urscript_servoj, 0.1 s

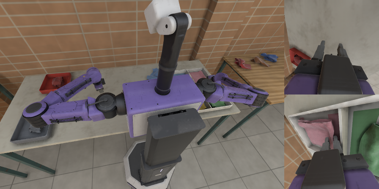R joints 100 113 56 100 -81 -37 86, 400 -605 829, 57 -2 -82, -82 2 -57, 15. L joints 101 92 72 138 -85 -85 -8, 413 312 943, 35 -1 -94, -93 -14 -34, 44. Torso joints 755. Base. Camera -306 190 1667, 63 -17 -76, -23 -97 3
servoj([1.7412, 1.9651, 0.9780, 1.7509, -1.4123, -0.6432, 1.4934]) # right
rq_move(214) # right
servoj([1.7667, 1.6038, 1.2617, 2.4116, -1.4873, -1.4864, -0.1362]) # left
rq_move(136) # left
set_torso([0.755])
set_base([0.000, 0.000, 0.0000])

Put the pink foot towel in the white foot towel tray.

servoj([1.7402, 1.9671, 0.9799, 1.7533, -1.4130, -0.6444, 1.4945]) # right
rq_move(194) # right
set_base([0.000, 0.000, 0.0002])
